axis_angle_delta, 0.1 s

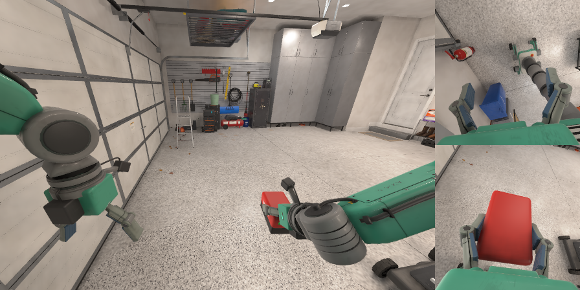R 494 -198 266, 81 1 -59, 1 -100 0, 77. L 337 227 352, 0 0 -100, 0 -100 0, 116. Base. Head 0 22. Camera 138 -1 632, 93 0 -38, 0 -100 0

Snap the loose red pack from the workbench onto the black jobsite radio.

right position: -0.1 0.0 0.2; rotation: -0.20 -0.98 0.01 0.2; gripper: 6.8
left position: -0.1 0.0 0.0
base: 6.5 0.0 -0.4
